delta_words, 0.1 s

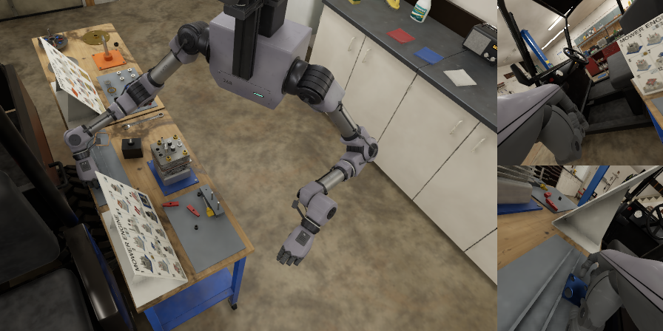R -532 1256 843, 2 100 -3, 52 -4 -85, 33, tips 15 13 111, 24 79 112, 5 44 74, -11 40 67, -27 38 59. L 202 1068 457, -28 94 -22, 53 34 78, 0, tips 21 -44 80, 20 -47 125, 5 -44 74, -11 -40 66, -27 -37 60. Base. Camera 1256, 7 78 62, 100 -9 0

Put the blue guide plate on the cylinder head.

R right 1 down 3 open 1t500500500i500500499m500500500r500500500l500500500 L right 0t500499500i500500500m500500500r500500500l500500500 B500500500
